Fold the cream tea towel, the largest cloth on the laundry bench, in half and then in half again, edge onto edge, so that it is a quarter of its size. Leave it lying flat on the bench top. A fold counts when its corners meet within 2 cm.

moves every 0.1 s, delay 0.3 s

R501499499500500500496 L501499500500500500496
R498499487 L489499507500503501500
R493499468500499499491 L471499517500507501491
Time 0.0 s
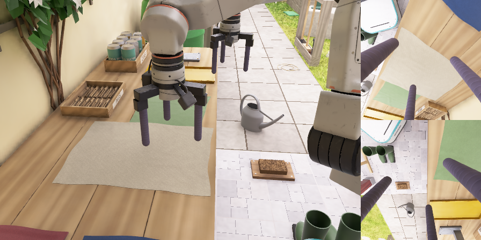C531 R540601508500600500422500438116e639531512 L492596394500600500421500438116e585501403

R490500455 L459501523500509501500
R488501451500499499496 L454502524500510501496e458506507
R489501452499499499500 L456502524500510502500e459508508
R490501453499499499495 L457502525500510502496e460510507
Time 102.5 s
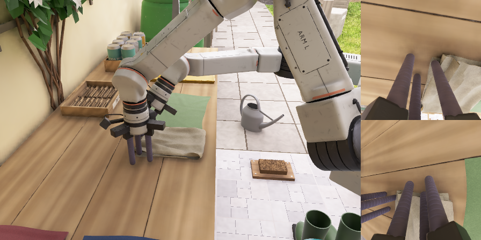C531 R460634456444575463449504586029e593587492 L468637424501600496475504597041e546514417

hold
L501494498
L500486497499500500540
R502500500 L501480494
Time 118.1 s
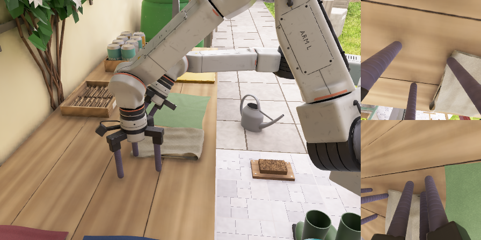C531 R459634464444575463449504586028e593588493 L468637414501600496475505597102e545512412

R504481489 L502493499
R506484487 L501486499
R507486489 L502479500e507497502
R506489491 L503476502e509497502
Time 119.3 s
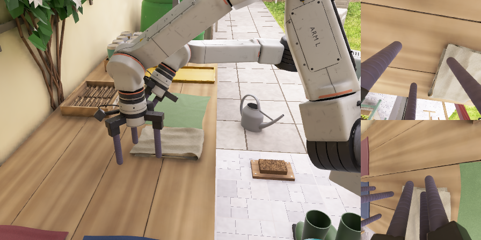C531 R461623458445575464449504586029e594581494 L468626415501600495475505597102e551509412

R507518508 L479512505
R506520509 L480518505
R505518506 L487520504
R504512503 L496515502e487511507
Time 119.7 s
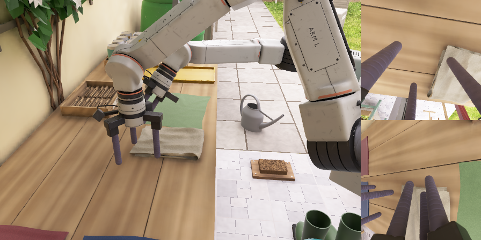C531 R462626459444575464449504586029e596583496 L465628416501600495475505597102e546512412

R503506500 L502509500e494507506
L506504499e497503503
R502500500 L507501498e500500502
L507499498
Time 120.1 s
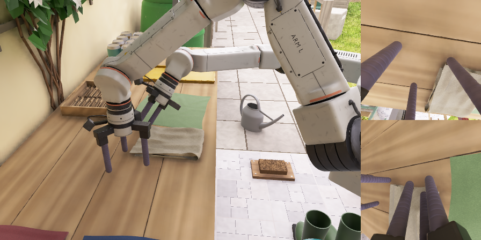C531 R463633461445575463449504586029e597587498 L460636418502600495475506597102e540516414

L507498498
L507498499
L505499499
L504499499
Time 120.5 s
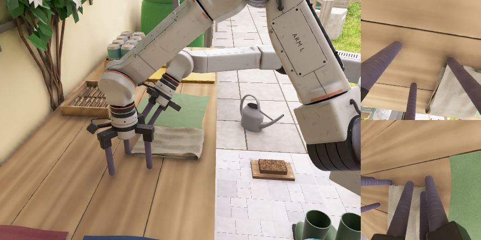C531 R463634461444575464449504586029e597587498 L462637417501600495475505597102e542515414

L502498499
L498496500
R502499500 L495493500
R502493499 L497486500
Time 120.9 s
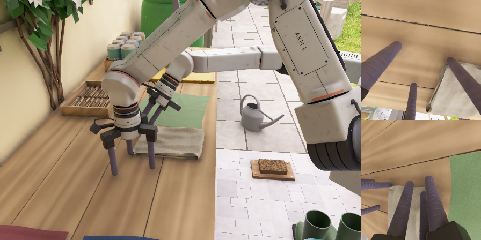C531 R463634461444575463449504586029e597587498 L464637416501600495475505597102e543514414

R501485498 L502479499
R499476493 L510475497e514493498
R497473488 L516476496e517492499
R498481491 L511485498
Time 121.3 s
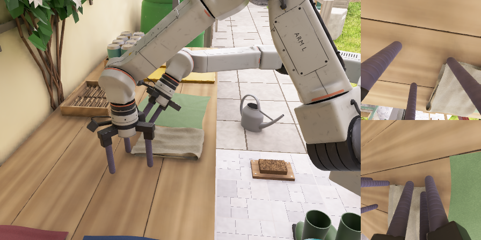C531 R463632461445575464449504586029e597585498 L462632417501600495475505597102e544513413

L504495499
hold
hold
R511483512500500500534 L502482499504500502510
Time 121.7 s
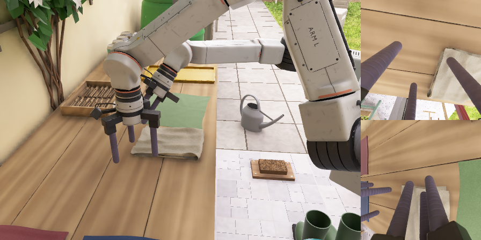C531 R462623458445575464449504586029e595581494 L466625415501600495475505597102e550510412

R520467524501499498540 L503466498508500504514
R525461530501499497540 L505460496508500505500e518485478
R524465531502500497540 L506464494505500503500e517490485
R521468535502500496540 L506466492503500502500e517492486
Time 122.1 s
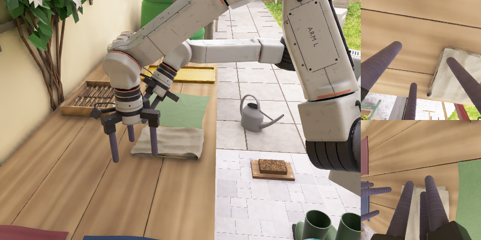C531 R464619462445575464449504586029e598577499 L466620415499600499475501597102e554506406

R520470536502500496540 L508467488502500502500e519492487
R520470536503500496500 L513467481e522492487
R521471538504500495505 L518467476500500501500e524492488
R520473539504500495500 L521469471499500502500e528496499
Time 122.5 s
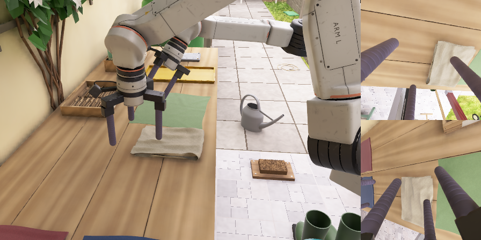C531 R474604476449579466449505586103e604568505 L468604412494600507475492597116e564501399

R518476537504500495500 L520473471499500502500e528501513
R512486524 L513483483e515503514
hold
R500500500
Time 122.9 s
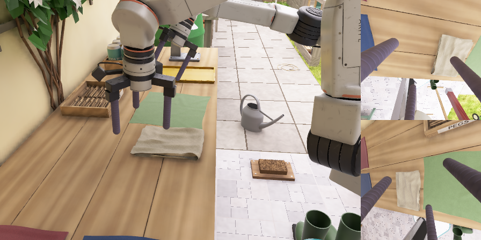C531 R482592493455584470450503586116e607559504 L476591401491599507476491597116e578499397

hold
hold
L503498500
hold
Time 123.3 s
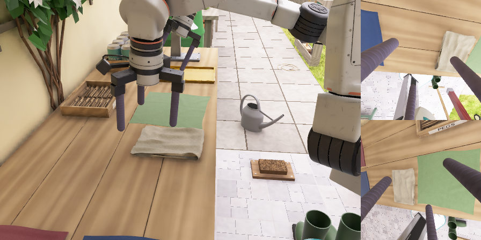C531 R483590498456585471449503586116e606559503 L477588398491599507476491597116e578499398

L502499500
L502499500
hold
hold
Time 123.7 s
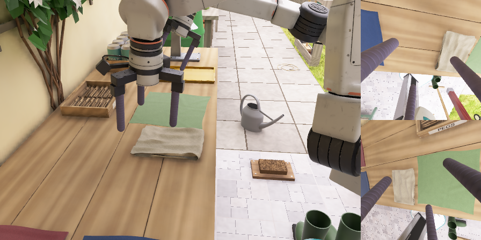C531 R484590498456585471450503586116e607559503 L477588398491599506476492597116e579499399

hold
hold
hold
hold
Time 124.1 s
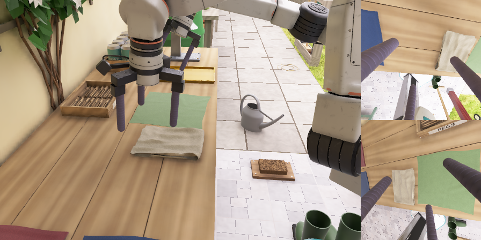C531 R484590497456585471450503586116e607559503 L478588398491599506476492597116e579499399

hold
hold
hold
hold
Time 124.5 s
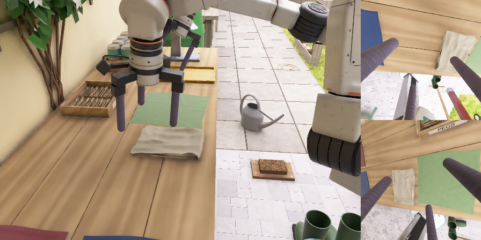C531 R483590497456585471450503586116e607559503 L478588398491599506476492597116e579499399

hold
hold
hold
hold
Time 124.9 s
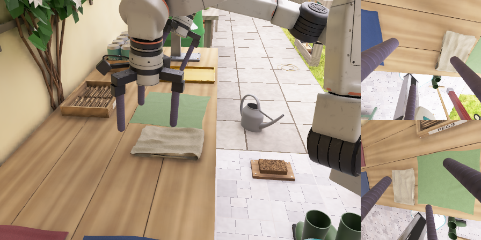C531 R483590497456585471450503586116e607559503 L478588398491599506476492597116e579499399

done
